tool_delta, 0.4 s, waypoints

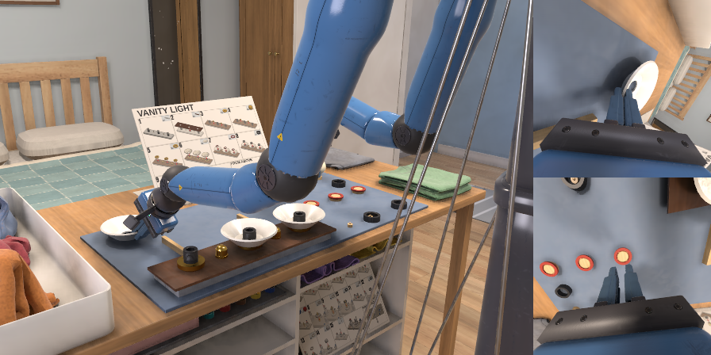R 127 412 1321, 0 100 0, -77 0 -64, 14. L -294 483 1083, -53 70 48, -52 -71 47, 5. Base. Camera 1319, 0 31 95, 100 0 0

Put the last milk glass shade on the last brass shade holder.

R500500500 L515437363499500500495 B500500500
